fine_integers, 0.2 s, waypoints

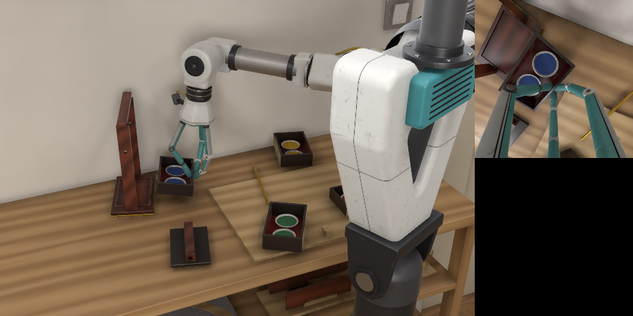R 646 -158 55, 5 9 -99, -53 -84 -11, 0, tips 0 -9 197, 1 3 199, -5 2 199. Base. Camera -393 725 878, 61 -61 -50, -71 -70 -1
64608,-15846,5473,-29188,8424,-357,0,0,-862,19688,125,287,19898,-465,167,19892,0,0,0

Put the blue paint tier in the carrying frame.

65271,-14954,5312,-28850,8319,-672,7584,0,2883,17746,-4663,-2714,16145,4463,-2541,16250,7,-12,4
